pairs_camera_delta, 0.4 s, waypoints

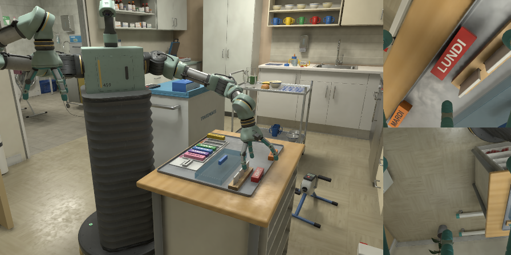R -488 -117 979, 0 95 31, 93 -12 35, 142, tips 0 -82 147, 71 41 147, -71 41 147. L 275 135 1175, 26 95 14, -79 30 -53, 138, tips 0 77 146, 66 -38 146, -67 -39 146. Base. Camera 584, 0 -95 -31

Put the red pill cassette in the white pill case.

R: position x=+0 y=+0 z=+0 | L: position x=+26 y=+12 z=-22 rotation rx=+1.0 ry=+3.8 rz=-2.9 grip=-1 thumb thumb_x=+0 thumb_y=+0 thumb_z=+0 index index_x=+0 index_y=-1 index_z=+0 middle middle_x=+0 middle_y=+0 middle_z=+0 | base forward=+0 left=+0 turn_left=+0.0
